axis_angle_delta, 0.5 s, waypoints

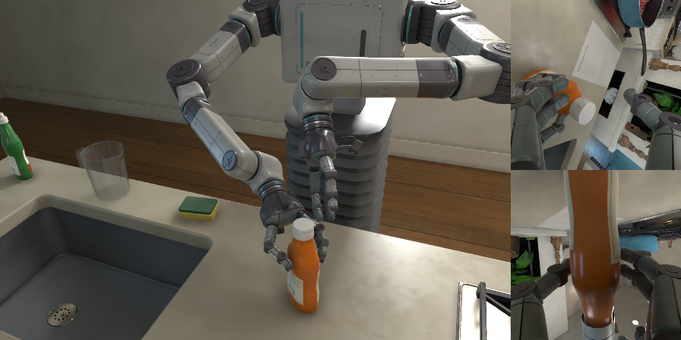R 688 103 121, 67 66 -34, -70 72 0, 52, tips 0 -34 145, 12 35 146, -12 35 146. L 655 140 228, 66 34 -67, 59 31 74, 69, tips 0 44 146, 12 -41 147, -12 -42 147. Camera 1272 295 703, -77 -37 -52, -40 91 -6

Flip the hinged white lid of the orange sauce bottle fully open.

right position: 0.0 0.1 0.0; rotation: 0.07 0.27 -0.96 0.7; gripper: 4.0; thumb: 0.0 0.6 0.0; index: 0.0 -0.9 0.0; middle: 0.0 -0.9 0.0
left position: 0.1 0.0 0.0; rotation: -0.14 0.32 -0.94 0.9; gripper: 7.0; thumb: 0.0 0.0 -0.1; index: 0.0 -0.2 0.0; middle: 0.0 -0.2 0.0
